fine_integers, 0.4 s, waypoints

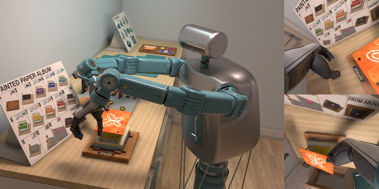R 600 72 125, -35 93 -14, 1 -14 -99, 0, tips 17 42 124, 21 53 125, 7 53 125. L 703 260 121, -19 6 -98, -93 30 20, 50, tips 15 -14 124, 21 -79 125, 4 -79 125. Base. Camera 933 1384 717, -32 -88 -35, -95 31 9
59979,7223,12511,-16959,-2720,3033,0,1659,4201,12425,2097,5333,12529,689,5307,12484,70308,26027,12121,17768,-24311,-2501,5010,1513,-1424,12412,2103,-7935,12516,440,-7934,12510,0,0,0

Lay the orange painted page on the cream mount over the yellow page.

60008,7152,12171,-16911,-2728,3031,0,2492,7996,10127,1839,2820,11132,471,3757,11595,70323,26059,12078,17768,-24308,-2498,5005,1534,-1398,12401,2099,-7944,12513,436,-7888,12512,1,4,0
